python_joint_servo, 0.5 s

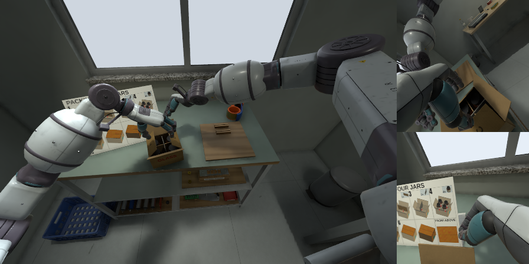R joints 112 38 -116 96 -117 22 -83, 792 -4 1010, -7 65 -75, 99 -3 -11, 0, tips 20 50 153, 25 64 155, 9 55 79. L joints 62 35 -41 109 84 -81 -47, 621 38 1037, 15 -11 -98, 15 98 -9, 82, tips 21 -7 153, 30 -109 155, 6 -109 155. Torso joints 523. Base. Head -14 46. Camera 162 -20 1499, 67 -17 -72, -25 -97 0
right.servo_j([1.947, 0.660, -2.032, 1.672, -2.041, 0.382, -1.447])
right.gripper.move(0.000)
right.move_thumb(0.020, 0.050, 0.153)
right.move_index(0.025, 0.064, 0.155)
right.move_middle(0.009, 0.055, 0.079)
left.servo_j([1.076, 0.608, -0.708, 1.901, 1.460, -1.411, -0.818])
left.gripper.move(0.082)
left.move_thumb(0.021, -0.007, 0.153)
left.move_index(0.030, -0.109, 0.155)
left.move_middle(0.006, -0.109, 0.155)
torso.move(0.523)
base.move(0.000, 0.000, 0.000)
head.move(-0.251, 0.800)

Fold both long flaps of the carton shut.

right.servo_j([1.947, 0.661, -2.032, 1.672, -2.042, 0.381, -1.446])
right.move_thumb(0.023, 0.064, 0.148)
right.move_index(0.027, 0.050, 0.150)
left.servo_j([1.048, 0.591, -0.762, 1.860, 1.429, -1.408, -0.969])
left.gripper.move(0.071)
left.move_thumb(0.021, -0.014, 0.153)
left.move_index(0.030, -0.105, 0.155)
left.move_middle(0.006, -0.103, 0.155)
head.move(-0.251, 0.798)
